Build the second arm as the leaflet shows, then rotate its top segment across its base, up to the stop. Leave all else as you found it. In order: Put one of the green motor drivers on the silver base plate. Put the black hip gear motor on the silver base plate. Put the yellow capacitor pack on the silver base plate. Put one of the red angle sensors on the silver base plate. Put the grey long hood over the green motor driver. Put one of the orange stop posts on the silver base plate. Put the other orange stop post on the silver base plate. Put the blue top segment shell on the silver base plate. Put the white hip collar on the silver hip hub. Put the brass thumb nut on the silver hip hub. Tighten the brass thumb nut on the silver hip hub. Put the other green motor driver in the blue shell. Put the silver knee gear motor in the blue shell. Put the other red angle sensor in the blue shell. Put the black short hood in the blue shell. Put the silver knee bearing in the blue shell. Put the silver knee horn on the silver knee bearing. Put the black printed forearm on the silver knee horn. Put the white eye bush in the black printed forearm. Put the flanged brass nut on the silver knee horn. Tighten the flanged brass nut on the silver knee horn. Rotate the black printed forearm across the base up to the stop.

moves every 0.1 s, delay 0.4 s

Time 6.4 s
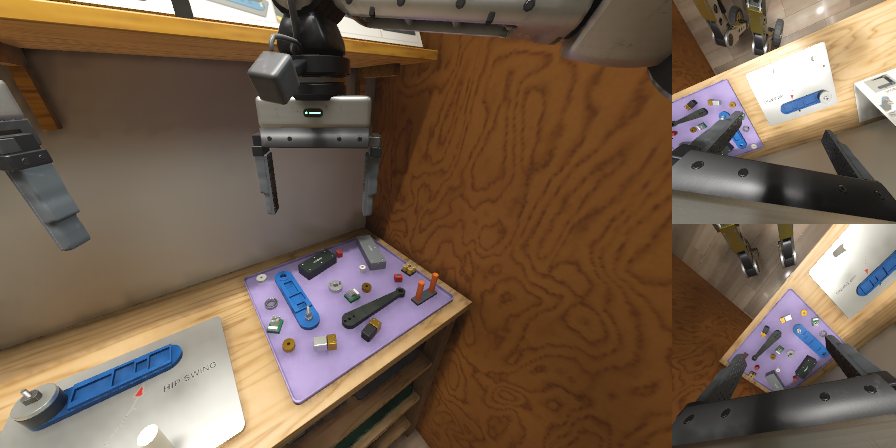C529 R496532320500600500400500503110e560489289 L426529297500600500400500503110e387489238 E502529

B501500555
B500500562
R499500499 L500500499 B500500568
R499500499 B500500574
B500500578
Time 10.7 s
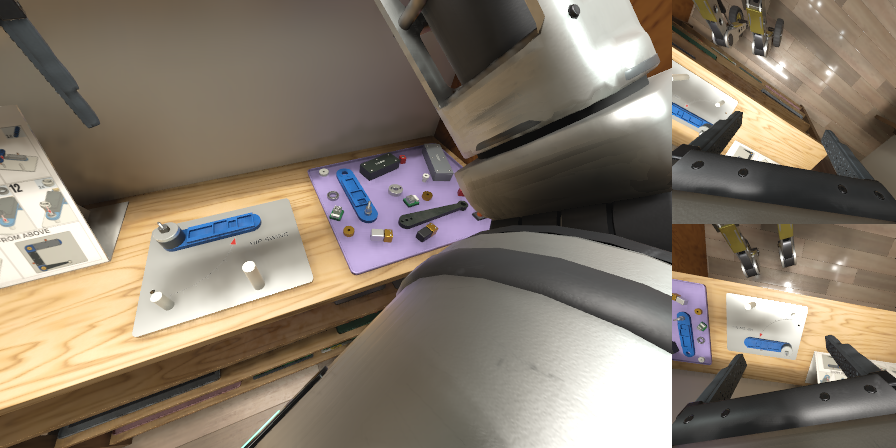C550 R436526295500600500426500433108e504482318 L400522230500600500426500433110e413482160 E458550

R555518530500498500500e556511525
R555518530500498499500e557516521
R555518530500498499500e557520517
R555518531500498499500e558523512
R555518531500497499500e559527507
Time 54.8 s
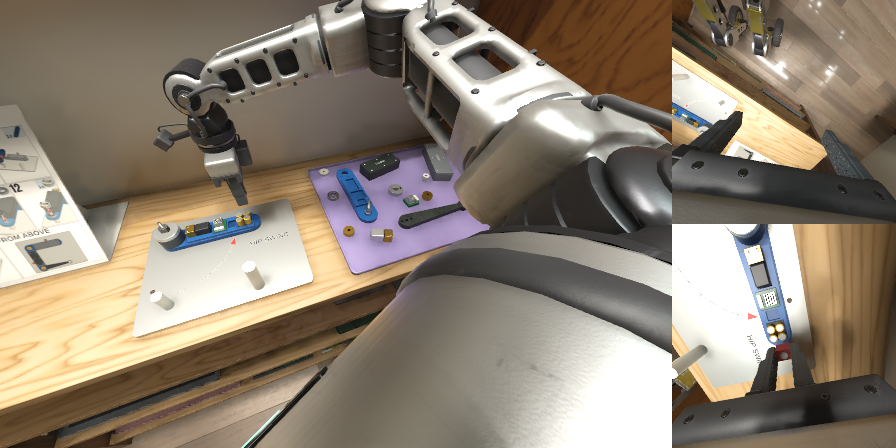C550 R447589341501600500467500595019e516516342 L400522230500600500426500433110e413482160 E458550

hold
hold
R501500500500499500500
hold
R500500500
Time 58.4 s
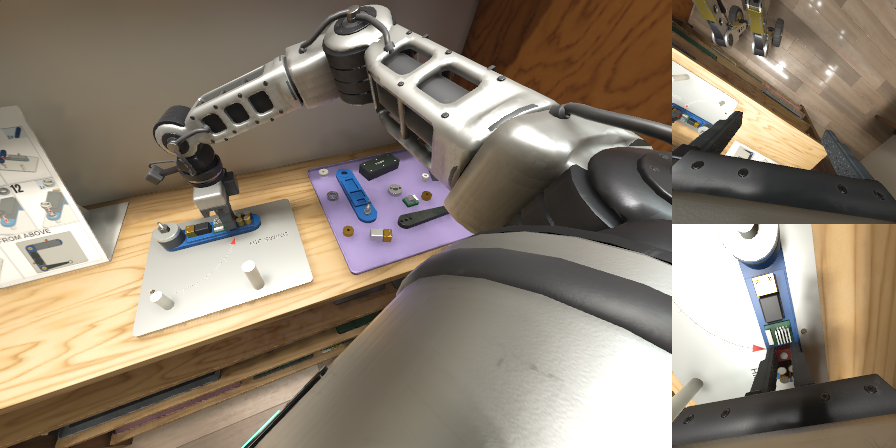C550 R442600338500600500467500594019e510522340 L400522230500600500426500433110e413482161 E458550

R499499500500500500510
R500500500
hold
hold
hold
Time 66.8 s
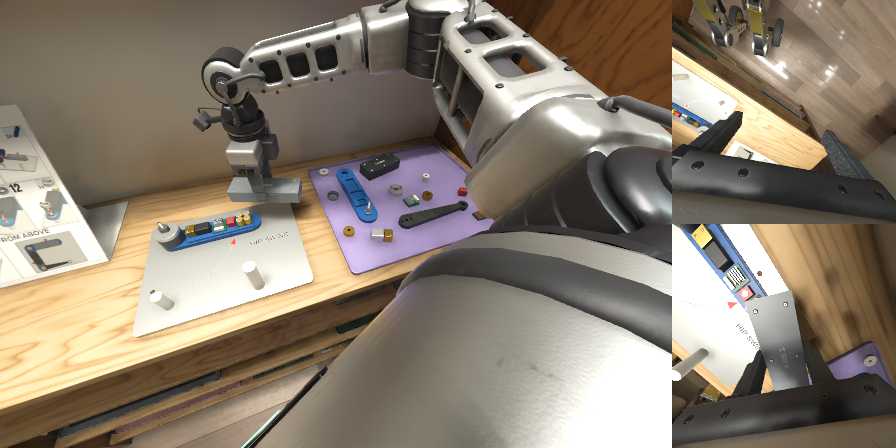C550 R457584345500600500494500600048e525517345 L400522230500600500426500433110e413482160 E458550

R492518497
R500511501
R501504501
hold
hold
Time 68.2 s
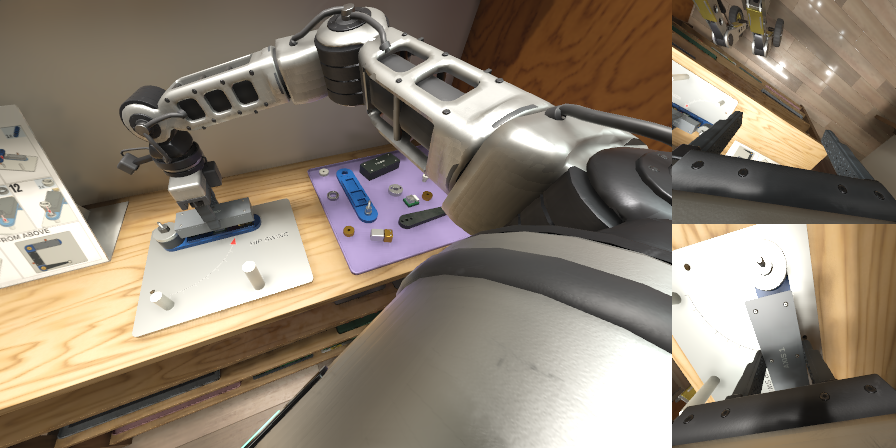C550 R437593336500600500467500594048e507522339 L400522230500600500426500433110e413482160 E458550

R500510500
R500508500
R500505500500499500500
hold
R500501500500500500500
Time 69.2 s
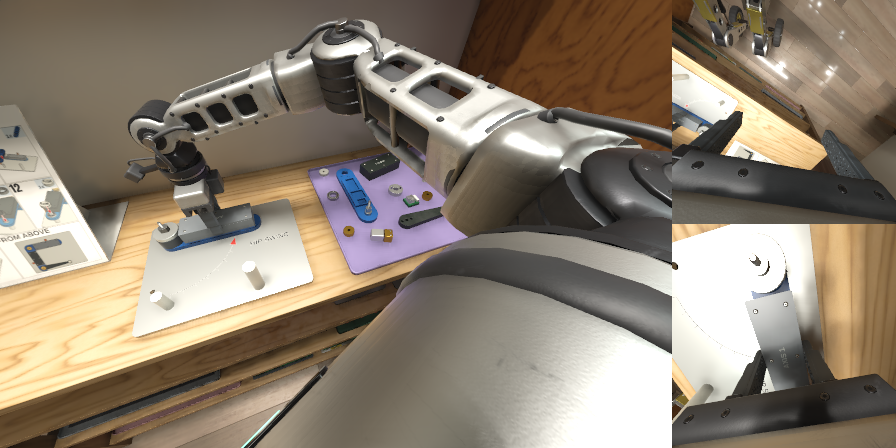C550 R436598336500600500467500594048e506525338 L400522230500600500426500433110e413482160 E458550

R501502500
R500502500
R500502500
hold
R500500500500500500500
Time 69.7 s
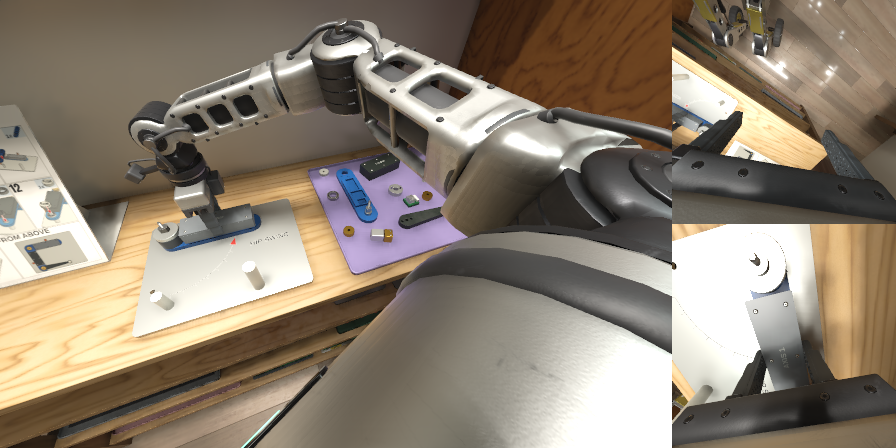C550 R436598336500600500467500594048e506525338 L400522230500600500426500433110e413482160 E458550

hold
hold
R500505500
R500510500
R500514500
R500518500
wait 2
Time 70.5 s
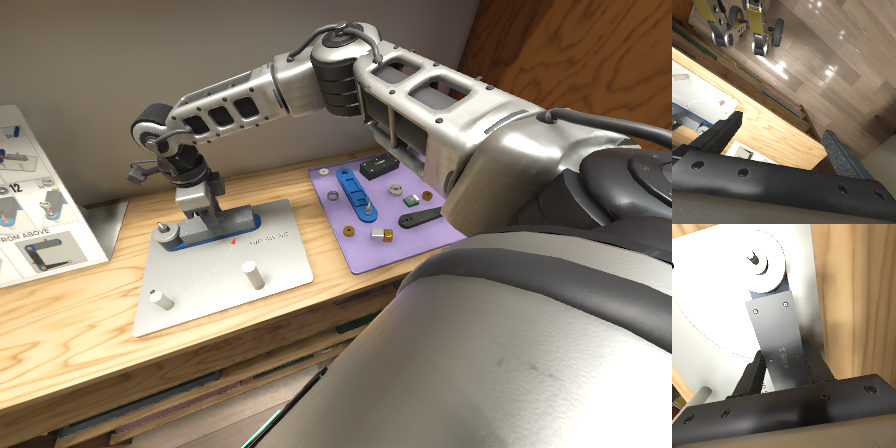C550 R436599336500600500467500594048e505526338 L400522230500600500426500433110e413482161 E458550

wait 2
R500512499
R500507499
R500502499
R500499499
R500498499
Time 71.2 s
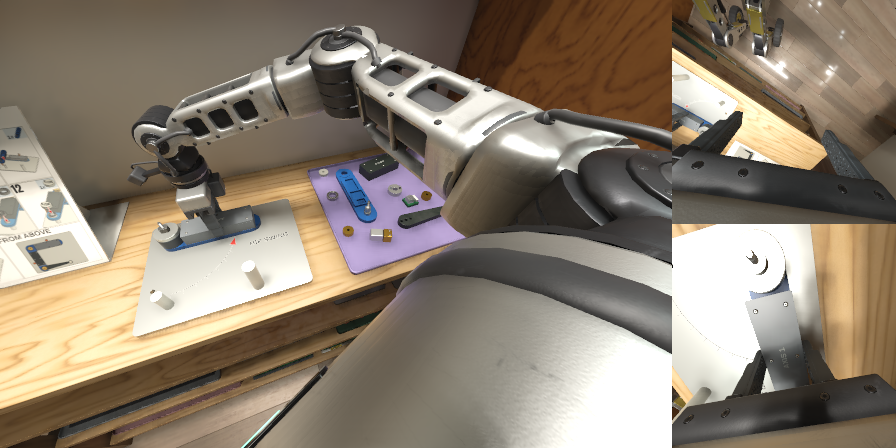C550 R436599337500600500467500594048e505526339 L400522230500600500426500433110e413482161 E458550

hold
hold
R500499499500500500510
R500500499
hold
hold
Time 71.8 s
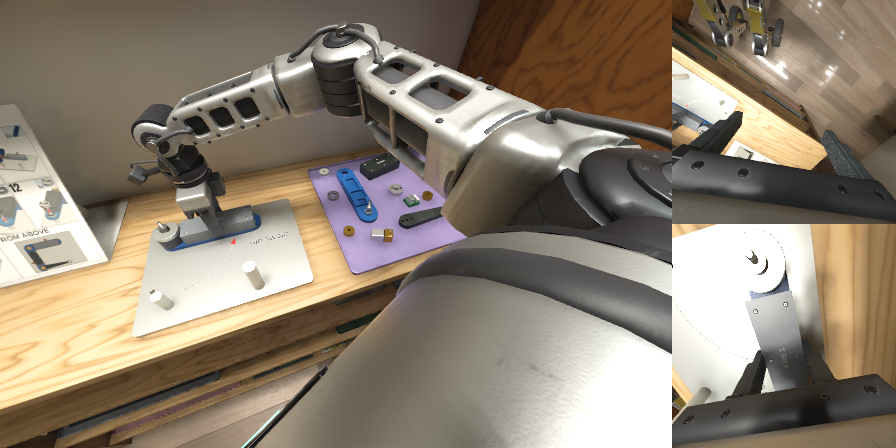C550 R436599336500600500467500594048e506525338 L400522230500600500426500433110e413482160 E458550

hold
hold
R501488501
R505476501500500500471
R525475502500501500500
R548484504500503500500
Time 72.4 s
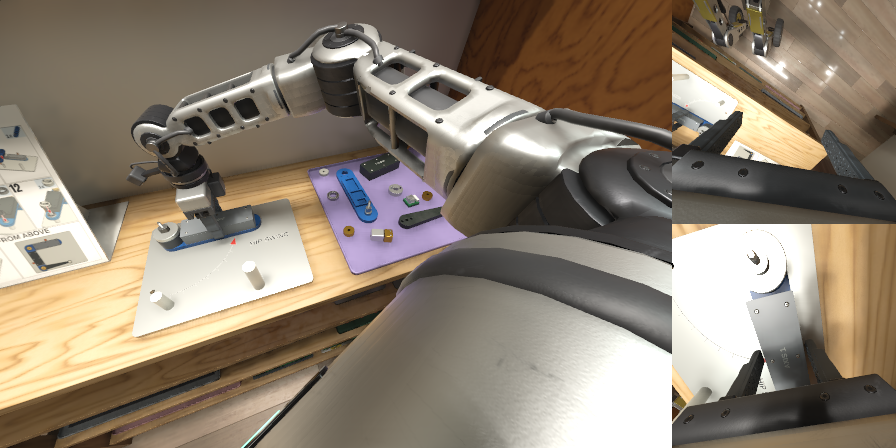C550 R436599336500600500467500594058e506525338 L400522230500600500426500433110e413482160 E458550

R562491506500503500500
R565495505499503499500
R565497505499503499500e563492507
R566497506500503499500
R566497505500504500500
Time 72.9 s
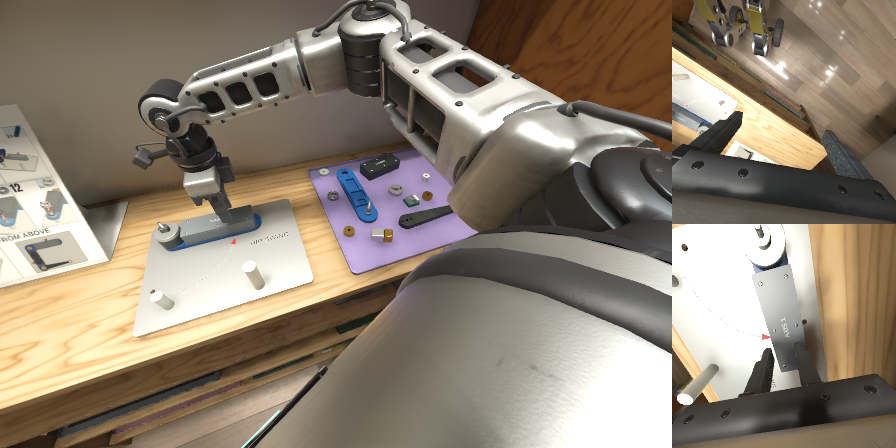C550 R450590337499600501469499595029e524519345 L400522230500600500426500433110e413482160 E458550

R566498505499504499500
R566498505499503499500
R566497505500503499500
R567497505500503499500
R566497506500503499500
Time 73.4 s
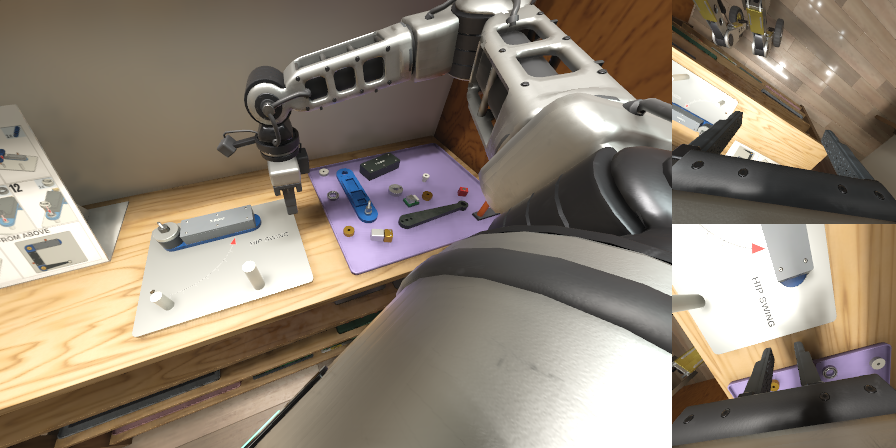C550 R485588340499600501475499597029e559518344 L400522230500600500426500433110e413482160 E458550

R566497505500503499500
R566497505500503499500
R566497505499503499500e542528446
R567497506499503499500
R566498506500503499500
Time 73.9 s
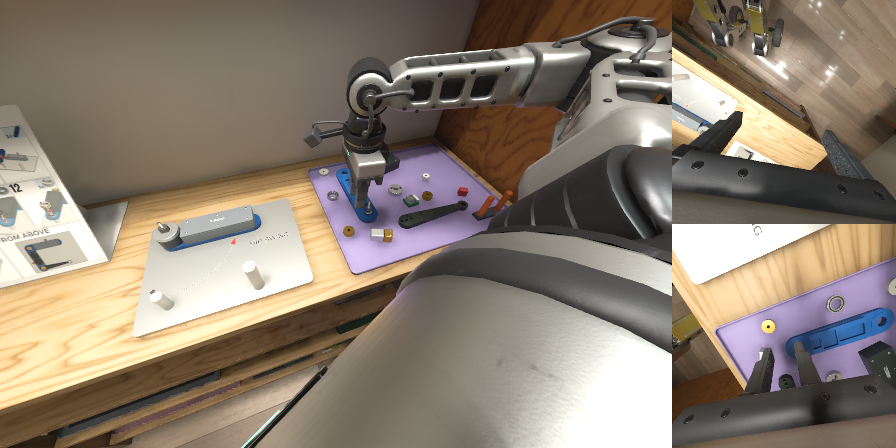C550 R519586343499600500481499598029e593528326 L400522230500600500426500433110e413482160 E458550

R567498505500504499500
R567498505500504499500e515500456
R567498505500503499500e513488460
R564499506500503499500e509492467
R558501505500503499500e504497478
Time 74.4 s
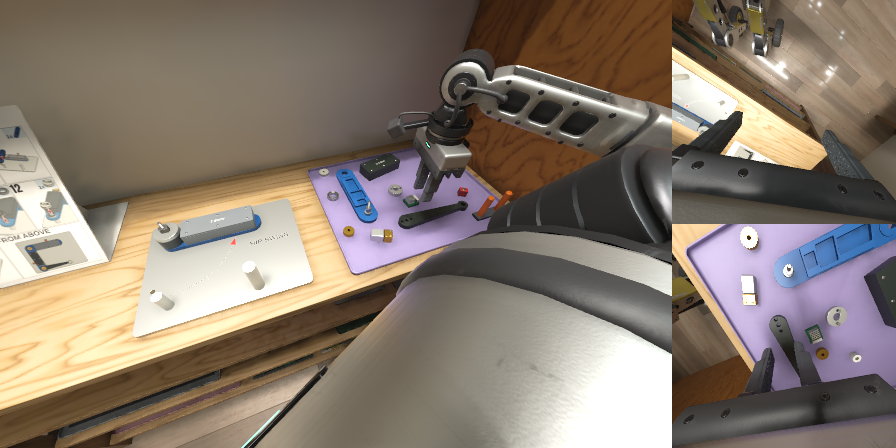C550 R554584346499600500486500599029e610541297 L400522230500600500426500433110e413482160 E458550

R539508503e502500486
R519514501e501501492
R506511501e500502498
hold
R500500500
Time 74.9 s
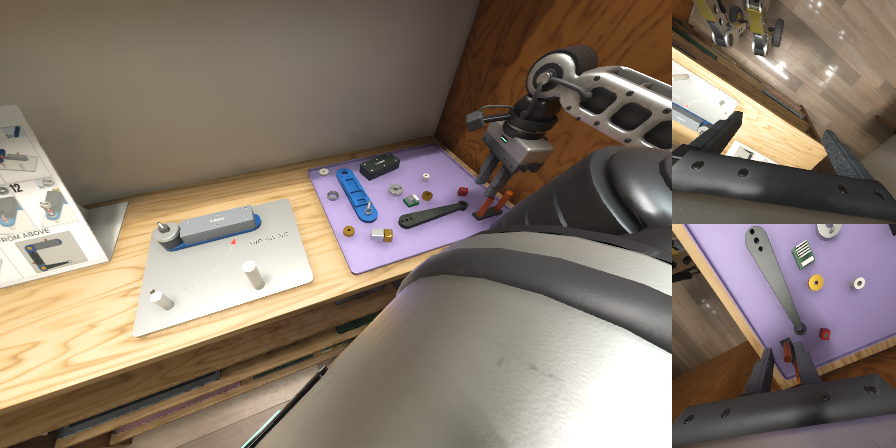C550 R586584349499600500492500600029e614538282 L400522230500600500426500433110e413482160 E458550

hold
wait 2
R500508500
R500515499
R500516499
R500513500
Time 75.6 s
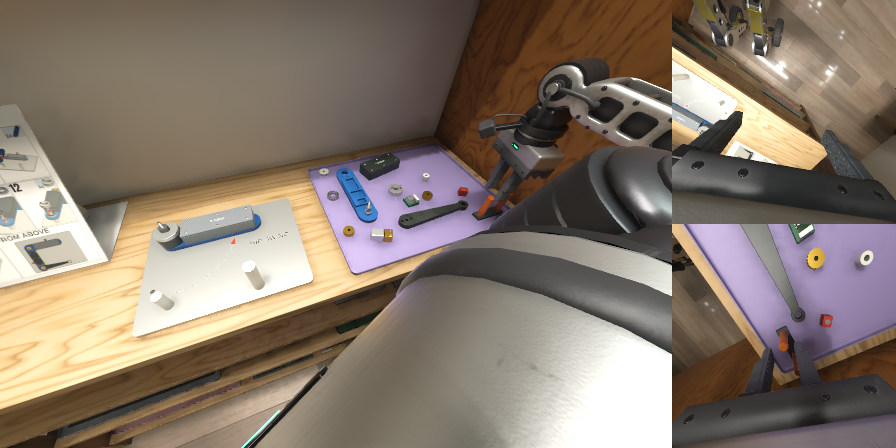C550 R589587349500600500492500600029e614538281 L400522230500600500426500433110e413482160 E458550

R501508500
hold
R500500500
R499500500500500500471
hold
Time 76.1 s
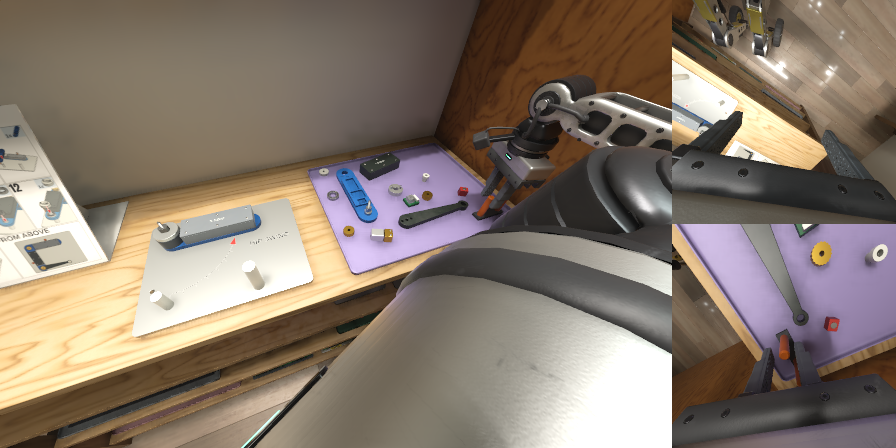C550 R589594349500600500492500600029e614538281 L400522230500600500426500433110e413482160 E458550

R500500500
hold
hold
hold
R499487500e500500500
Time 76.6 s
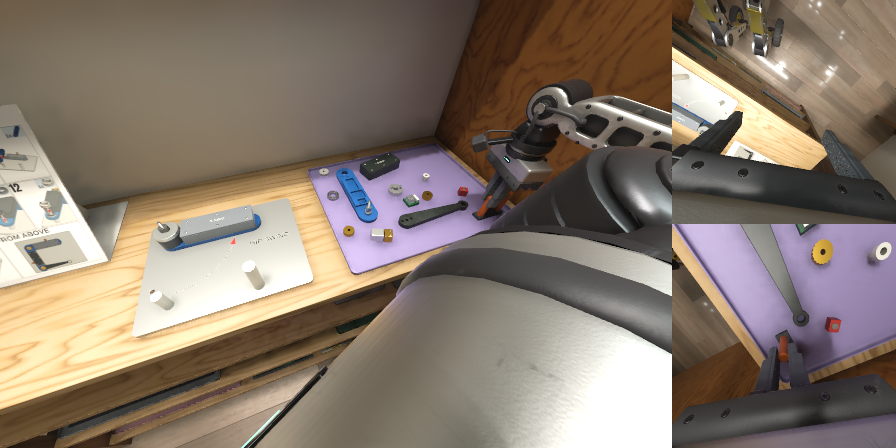C550 R589594349500600500492500600012e614538281 L400522230500600500426500433110e413482160 E458550

R495474500e500499502
R481464500500501500500e499495511
R465462499e499487518
R450469499e497484527
R441480499499501500500e493489536
R437488499e488494543
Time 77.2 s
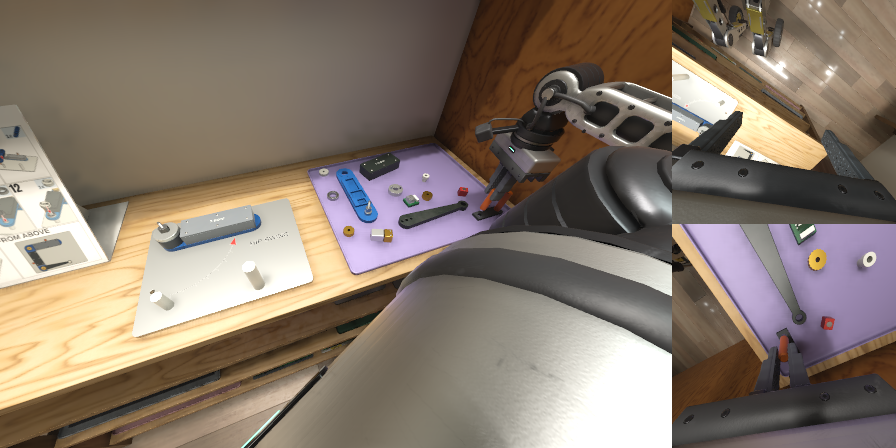C550 R586585349500600500493500600012e614538283 L400522230500600500426500433110e413482160 E458550

R435493499500501501500
R435496499
R435498499500501501500
R435498499
R436498498500502500500
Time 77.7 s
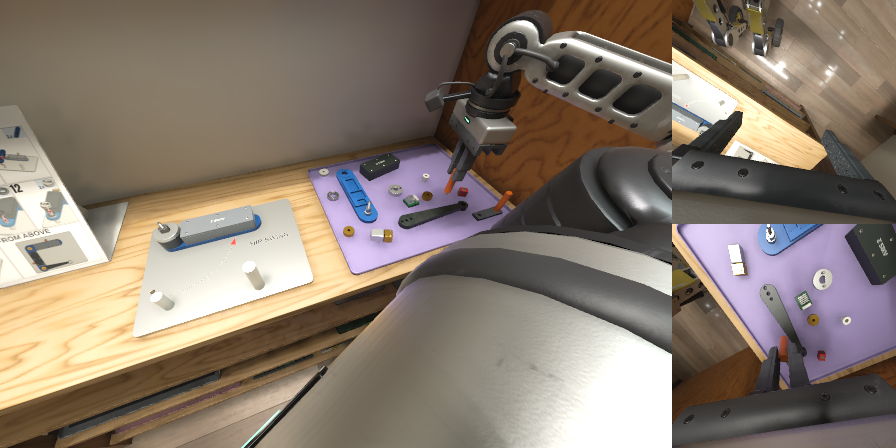C550 R555574348501600500494500600012e609532302 L400522230500600500426500433110e413482160 E458550

R436498499
R435498499500501501500
R435498499500501501500e445488536
R436498499e443486530
R436497499501501501500
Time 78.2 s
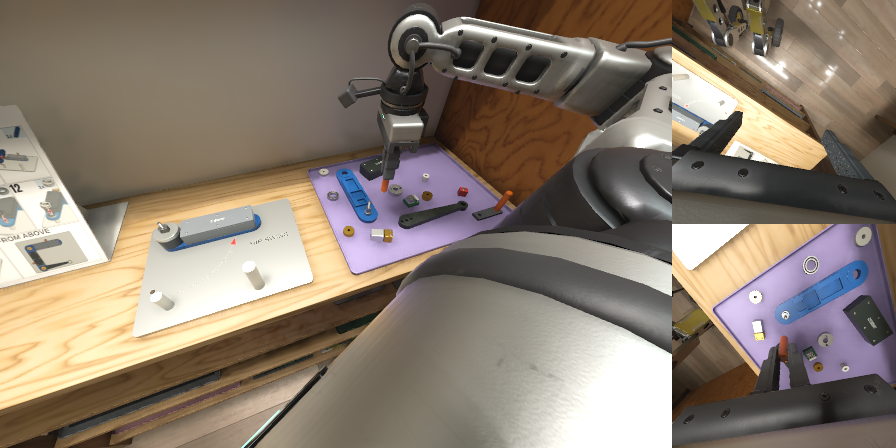C550 R524573347501600500496500600012e594527324 L400522230500600500426500433110e413482160 E458550

R435498499
R435498499500501500500
R435498499500501500500
R436499499501501501500
R436501500501501501500
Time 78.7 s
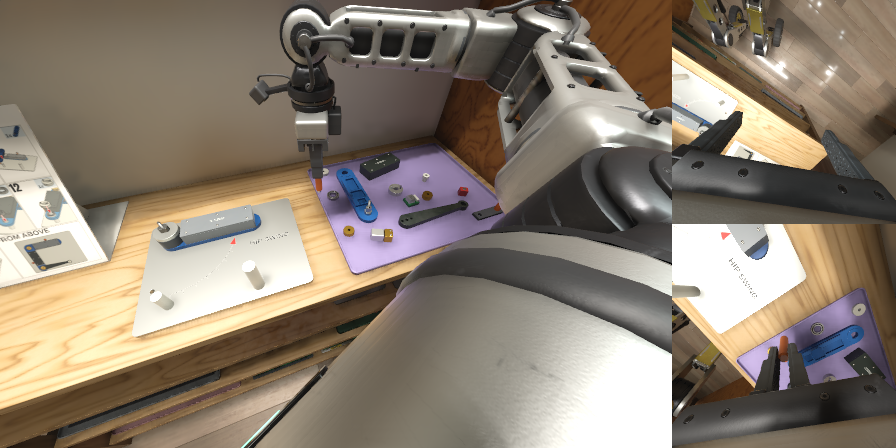C550 R485572346500600500498500600012e557521345 L400522230500600500426500433110e413482160 E458550

R436507500501501501500
R439514500501501501500
R453525500
R470532501
R486532502
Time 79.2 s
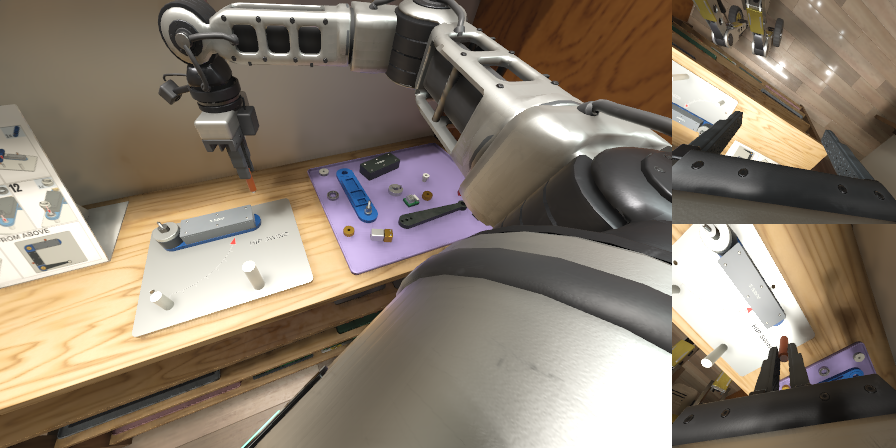C550 R451572345501600500500500600012e522520344 L400522230500600500426500433110e413482160 E458550

R496526502
R500521502
R501517502
R501510501
hold
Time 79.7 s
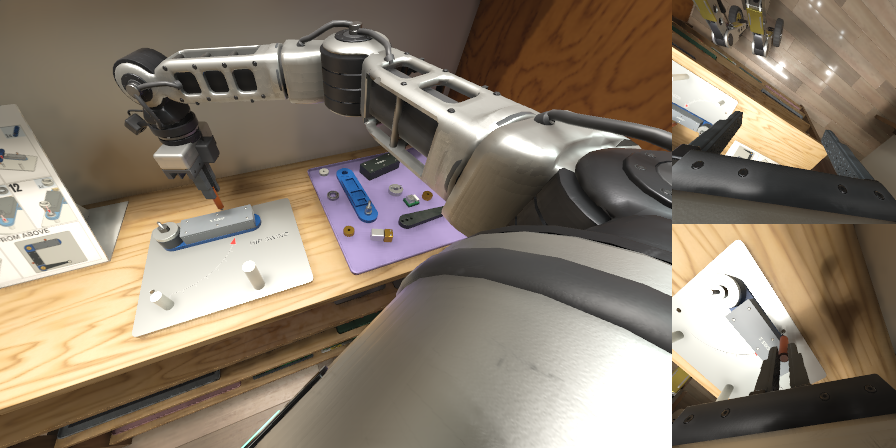C550 R436587345500600500501500600012e507527339 L400522230500600500426500433110e413482160 E458550

hold
R500500500
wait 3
R500501499
R500501498
R500502499
R500503500
hold
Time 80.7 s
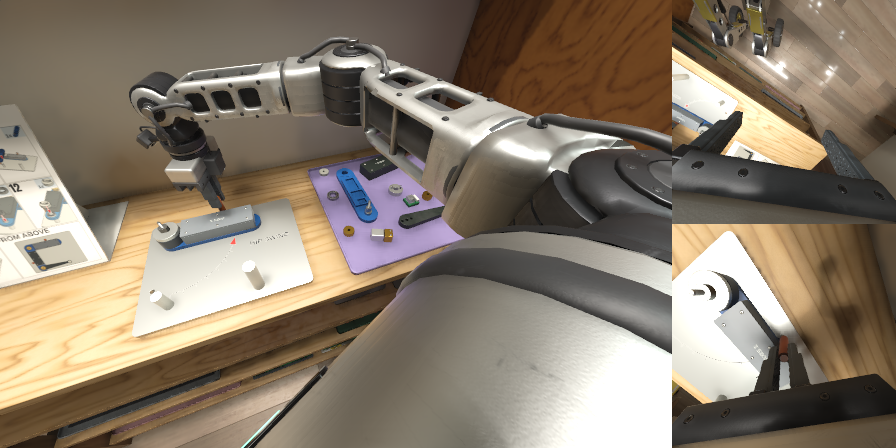C550 R436591345500600500501500600012e507530339 L400522230500600500426500433110e413482160 E458550

R500501499
R500501499
hold
R501501500
R501501500
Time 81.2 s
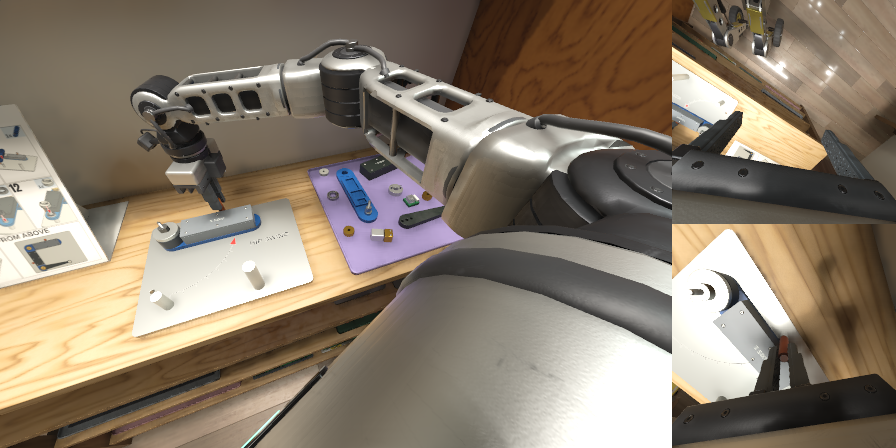C550 R436593345500600500501500600012e507530339 L400522230500600500426500433110e413482160 E458550

R500502500
hold
hold
hold
hold
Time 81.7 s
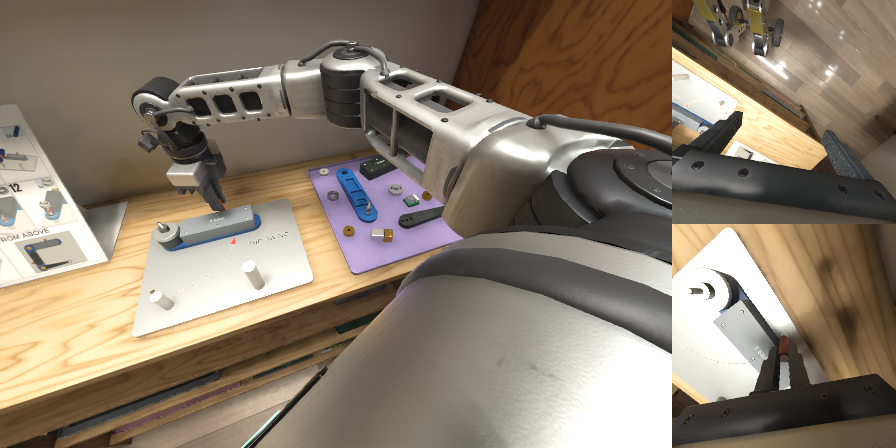C550 R436593345500600500501500600012e508530339 L400522230500600500426500433110e413482160 E458550

R500503501
R500505501
R500504500
hold
hold
R500501500500500500510
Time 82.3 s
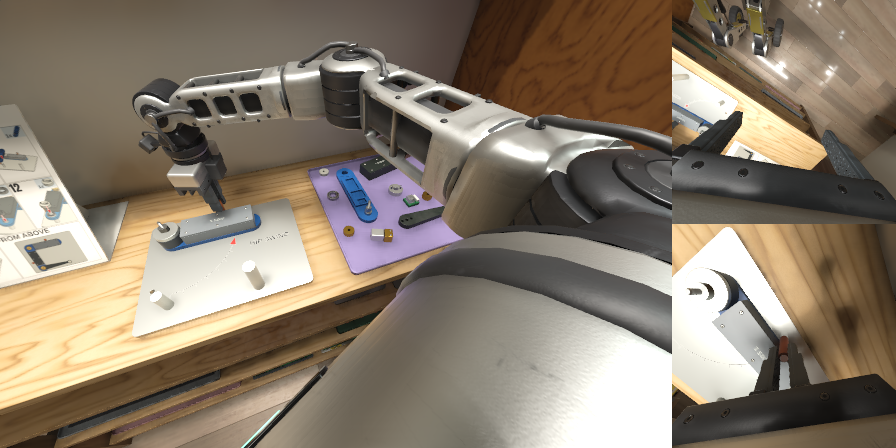C550 R436594345500600500501500600012e507531339 L400522230500600500426500433110e413482160 E458550

R500500500
hold
hold
hold
hold
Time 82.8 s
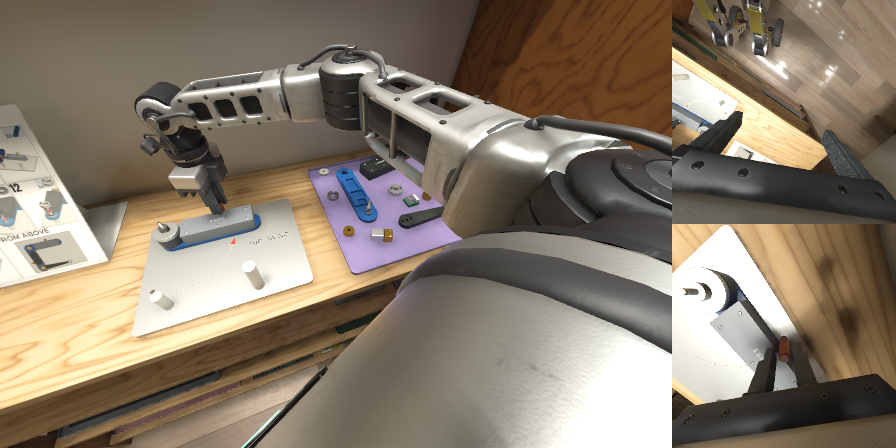C550 R436595345500600500501500600022e507531339 L400522230500600500426500433110e413482160 E458550

R503488500
R510477501500500500507
R528473502
R546477502e547485517
R558485503e557488516
R563493503e562492511
R565498503e564499506 Le500501500
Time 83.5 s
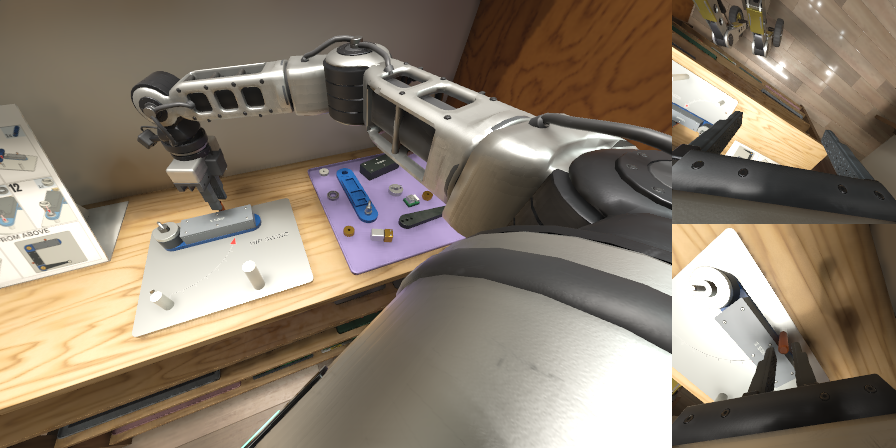C550 R439588345500600501501499600030e514527342 L400522230500600500426500433110e413482160 E458550

R566499503e564500500
R565500503
R565502502
R565500503499500499500
R566500503
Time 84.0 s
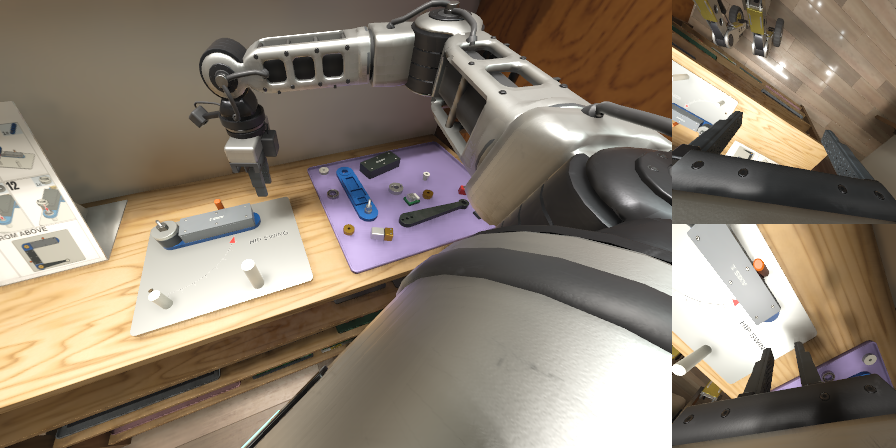C550 R471582347499600501501499600029e547523347 L400521230500600500426500433110e413482160 E458550

R565500503e559504471
R565500503
R565501503
R565501503
R564500503
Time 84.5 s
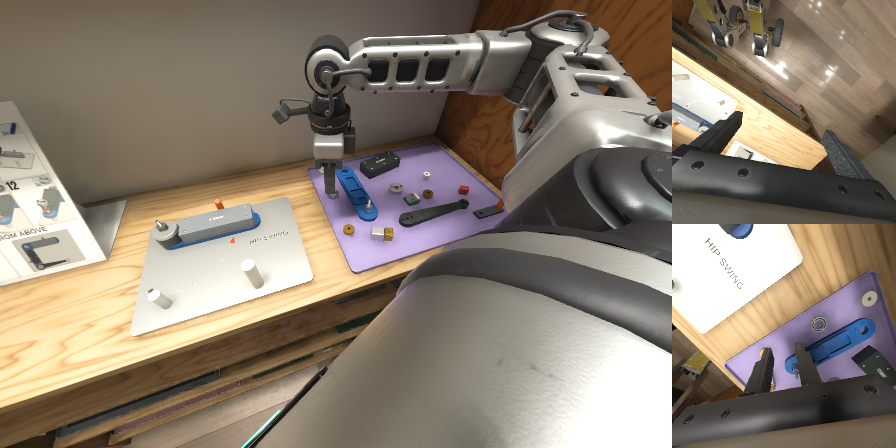C550 R505581348499600500501500600029e580525336 L400521230500600500426500433110e413481160 E458550

R564500503
R564500503e529508451
R564500503e523509453
R564500503e516506459
R564500503e512503463
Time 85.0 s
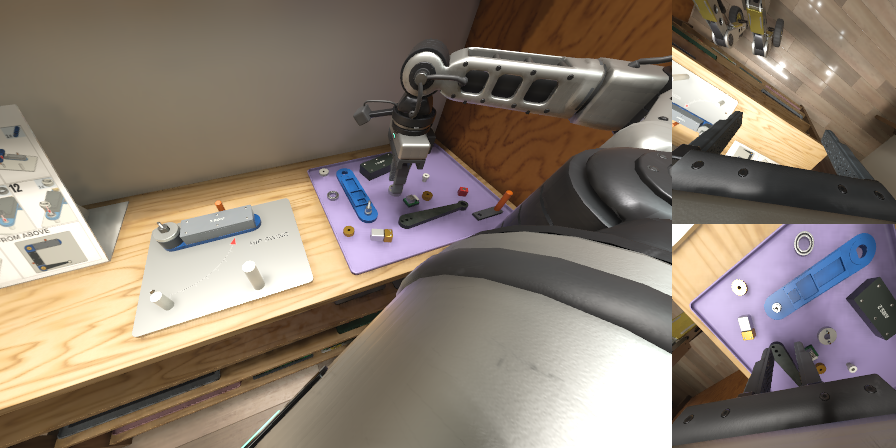C550 R537582350500600500501500600029e601529317 L400522230500600500426500433110e413482160 E458550

R564499503e509503467
R564500503e506500473
R561502503e504500479
R554505503e502502486
R536511503
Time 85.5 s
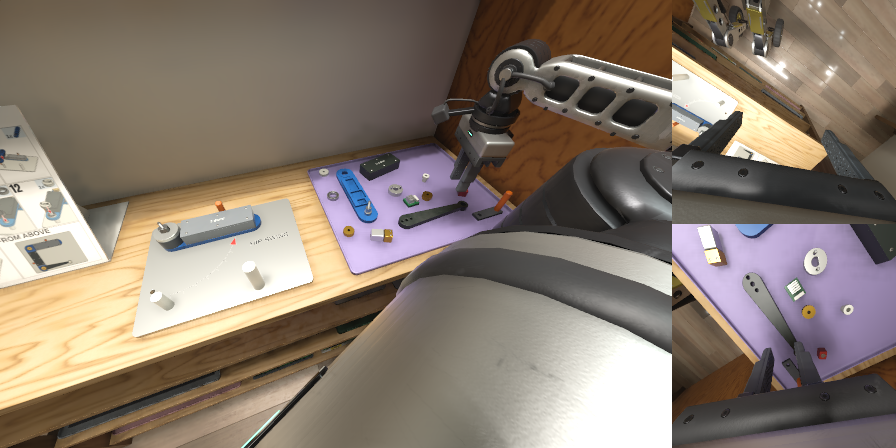C550 R575582352500600500501500600029e614533289 L400522230500600500426500433110e413482160 E458550

R517514502
R505510501
hold
hold
R499500500
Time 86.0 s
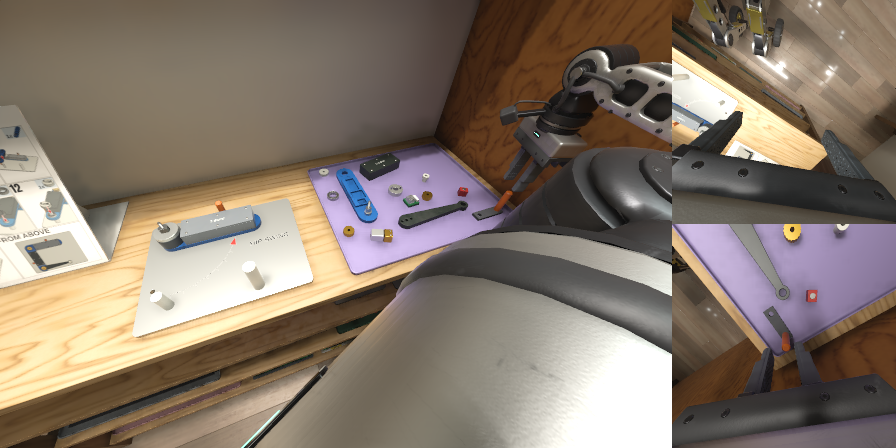C550 R601586353500600500501500600029e615533282 L400522230500600500426500433110e413482160 E458550

hold
hold
hold
R499507500
R499514500
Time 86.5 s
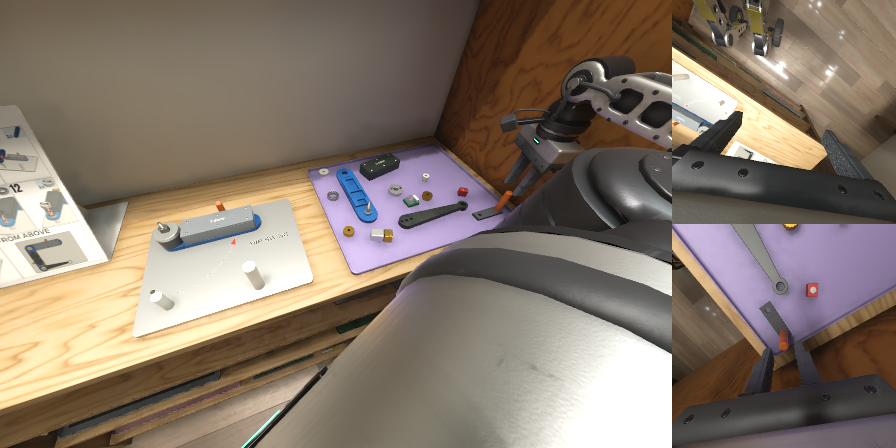C550 R601587353500600500501500600029e615533282 L400522230500600500426500433110e413482160 E458550

R499516500
R500514500
R500508500
hold
hold
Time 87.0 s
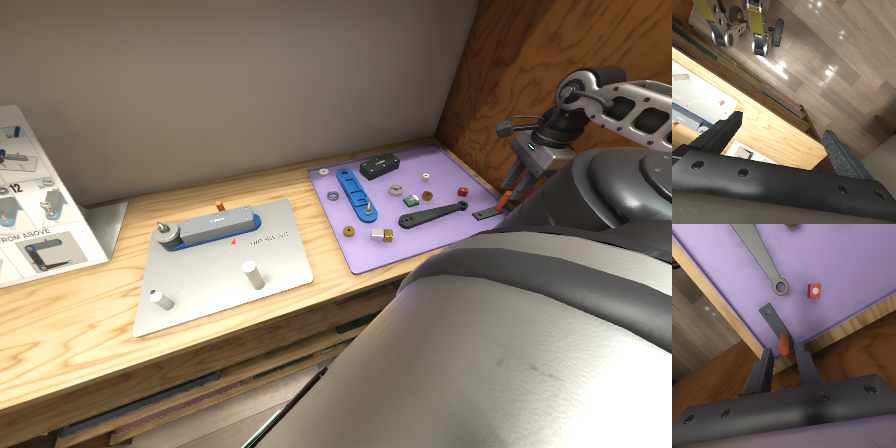C550 R601591353500600500501500600029e615534282 L400522230500600500426500433110e413482160 E458550

R500500500500500500470
hold
hold
hold
hold
hold
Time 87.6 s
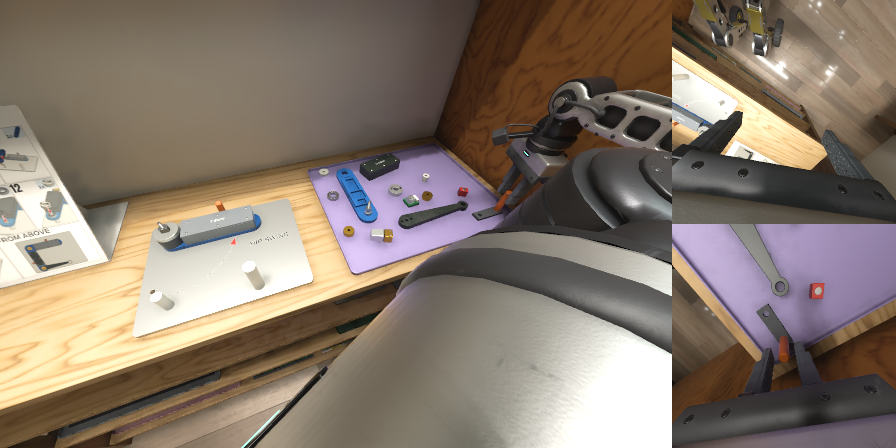C550 R601594353500600500501500600025e615534282 L400522230500600500426500433110e413482160 E458550

R499488500
R495476500e500498501
R478470499e500499503
R460470499e499497510
R447479498e497497518
R440490497e495499524
R438497495e493499528
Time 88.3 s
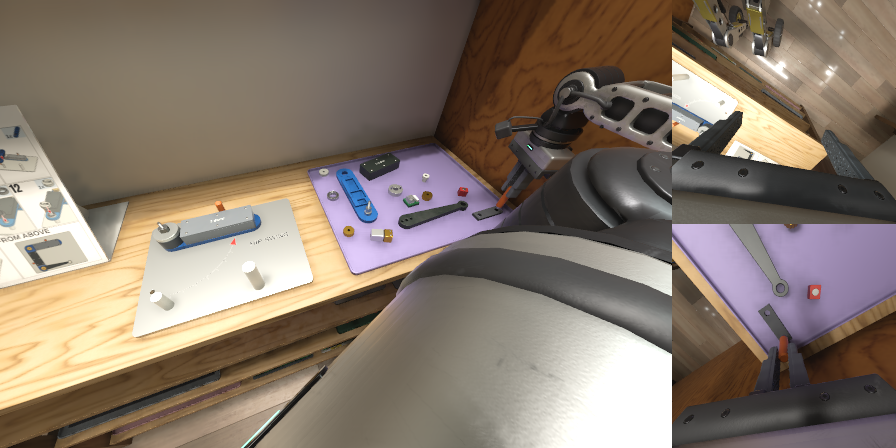C550 R599587353500600500501500600012e615533283 L400522230500600500426500433110e413482160 E458550

R438499494e492497530
R437500493e488495536
R437501493e484496540
R438501492
R438500490
